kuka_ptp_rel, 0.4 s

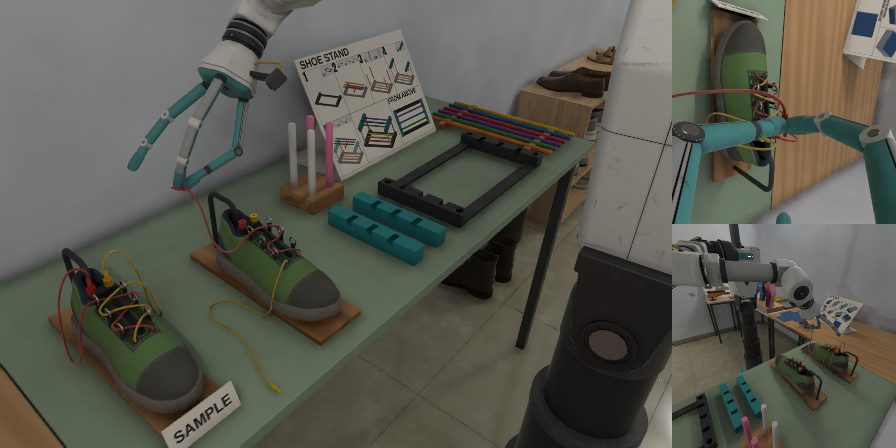R joints 82 35 -89 104 108 -49 -5, 546 100 1071, -8 70 -71, 48 65 59, 61, tips 0 -4 199, 4 4 199, -87 50 198. Torso joints 481. Camera -10 487 1419, 51 -67 -54, -80 -61 1

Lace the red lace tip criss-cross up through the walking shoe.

PTP_REL {A1 0.93, A2 0.94, A3 -1.70, A4 -0.14, A5 1.41, A6 1.45, A7 14.13}
GRIP(59.2)
SET_torso({t1 2.0})
